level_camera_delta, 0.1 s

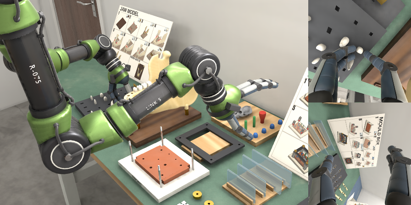R 216 548 883, 81 48 34, 41 -87 27, 126, tips 0 -75 146, 12 74 147, -12 74 147. L -202 770 1394, 0 100 0, 85 0 -53, 19, tips 0 18 146, 12 -17 147, -12 -18 147. Base. Camera 809, -5 49 87, 100 10 0

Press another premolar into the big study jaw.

R500500500t500500500i500500500m500500500 L500500500500500500490t500494499i500507498m500500500 B500500500
